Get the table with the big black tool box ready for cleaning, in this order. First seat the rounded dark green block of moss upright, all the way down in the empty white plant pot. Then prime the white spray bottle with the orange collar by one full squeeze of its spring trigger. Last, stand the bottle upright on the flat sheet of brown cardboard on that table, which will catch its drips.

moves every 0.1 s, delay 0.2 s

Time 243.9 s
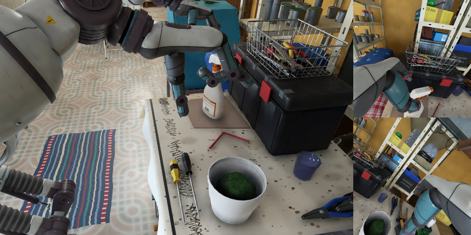C536 R517561353541591499590459513076t521492653i522622655m509554593e392564277 L529582493532578446414500450043t522485653i522399654m509445592e393547573

L475481504
L483487502
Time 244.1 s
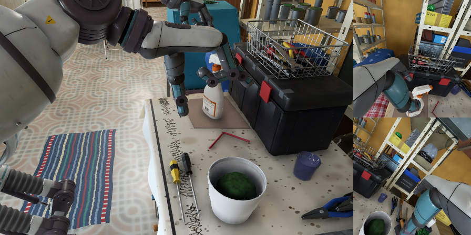C536 R517561353541591499590459513076t521492653i522622655m509554593e392564277 L522575495532578446414500450043t521485653i522399654m509445592e387546575

L493494500
hold
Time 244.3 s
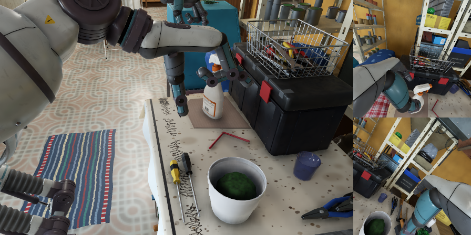C536 R517561353541591499590459513076t521492653i522622655m509554593e392564277 L516572496532578446414500450043t521485653i522399654m509445592e382546577

L500501500
hold
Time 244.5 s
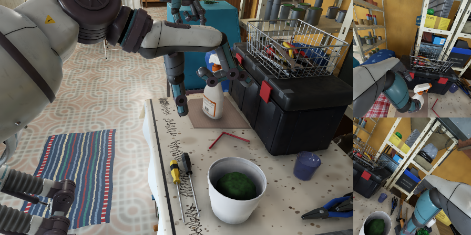C536 R517561353541591499590459513076t521492653i522622655m509554593e392564277 L515571495532578446414500450043t521485653i522399654m509445592e381545578

hold
L500499500
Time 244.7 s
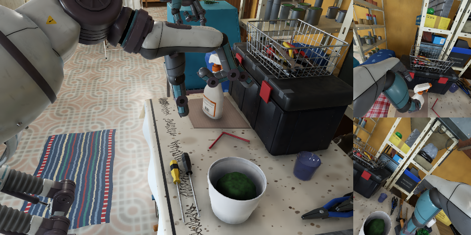C536 R517561353541591499590460513076t521492653i522622655m509554593e392564277 L515571495531578446413500450043t521485653i522399654m509445592e381545578

hold
hold
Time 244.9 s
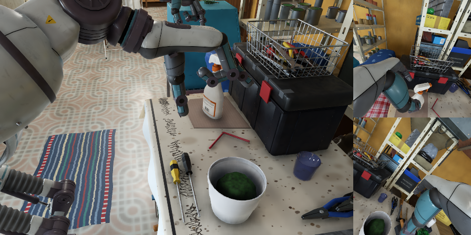C536 R517561353541591499590459513076t521492653i522622655m509554593e392564277 L515571496531578446413500450043t521485653i522399654m509445592e381546578

hold
hold
